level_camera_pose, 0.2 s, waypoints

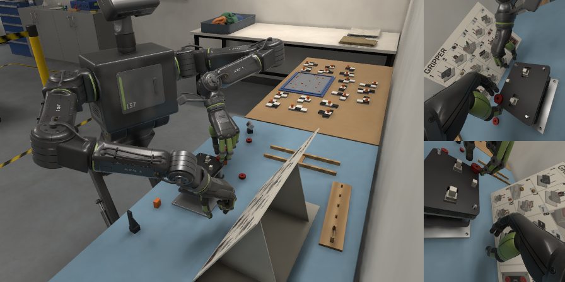R 3 614 678, 0 100 0, 85 0 52, 31, tips 15 24 125, 24 70 125, 6 69 125, -10 40 66, -21 39 59. L 17 536 852, 0 100 0, -43 0 90, 29, tips 15 -24 125, 24 -69 126, 6 -69 126, -10 -40 66, -21 -39 59. Base. Camera 673, -1 50 87, 100 2 0
R501654419500600500585500552031t500500500i500500500m500500500r500500500l500500500 L504634463500600500457500590029t500500500i500500500m500500500r500500500l500500500 B500500500

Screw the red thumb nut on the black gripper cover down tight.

L504634463500600500422500562029i500499500m500499500
